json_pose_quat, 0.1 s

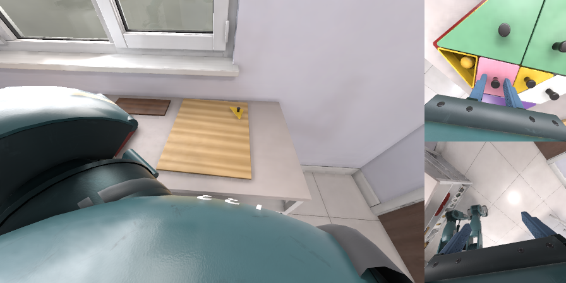R 287 -385 310, 0 0 -100, 0 -100 0, 110. L 34 688 64, 0 1 -100, 95 -30 0, 36. Base. Head 40 50. Camera 88 50 523, 49 41 -77, 64 -77 0
{"right": {"position": [0.287, -0.385, 0.310], "rotation": [0.000, 1.000, 0.000, 0.000], "gripper": 0.110}, "left": {"position": [0.034, 0.688, 0.064], "rotation": [0.003, -0.807, -0.591, -0.001], "gripper": 0.036}, "base": [0.000, 0.000, 0.000], "head": [0.697, 0.872]}

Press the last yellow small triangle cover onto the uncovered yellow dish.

{"left": {"position": [0.034, 0.688, 0.075], "rotation": [0.002, -0.807, -0.591, -0.001]}}
